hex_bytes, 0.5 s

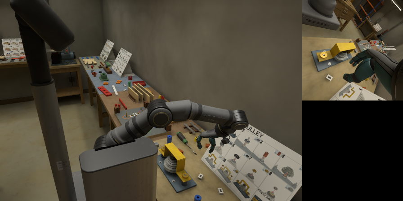R 257 582 741, 0 100 0, -77 0 64, 35, tips 13 16 104, 18 63 106, 4 64 105. Base. Camera 765, 1 42 91, 100 -2 0

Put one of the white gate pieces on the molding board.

7D0813C5B7F880172F91E8007D780180081A7FD8007F9800800800800
